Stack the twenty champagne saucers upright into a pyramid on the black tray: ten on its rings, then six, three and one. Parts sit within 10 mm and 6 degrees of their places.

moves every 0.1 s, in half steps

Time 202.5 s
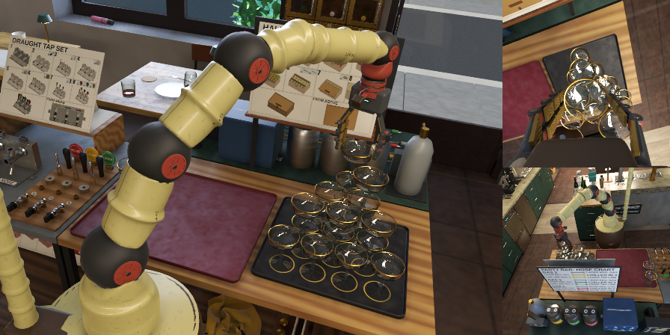C533 R584646508500600499584500445089e500568445

hold
hold
R496496499
hold
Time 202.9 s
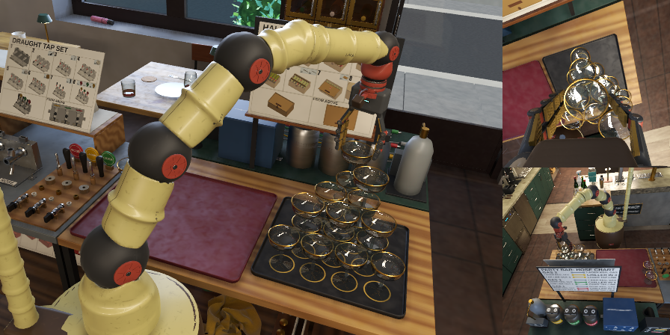C533 R584646508499600499584500445089e500568445

hold
hold
hold
R495506490
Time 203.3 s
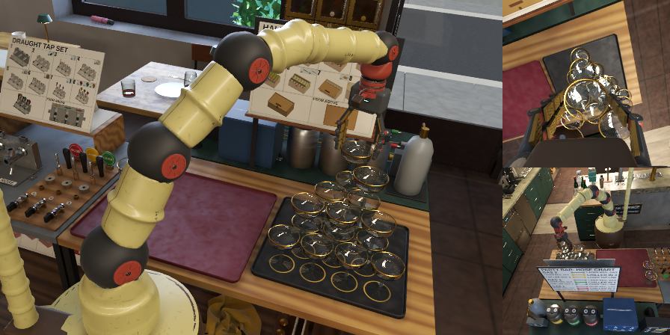C533 R583646508499600499584500445089e500568445

R495516485
R495518485
R497510489
R497506494
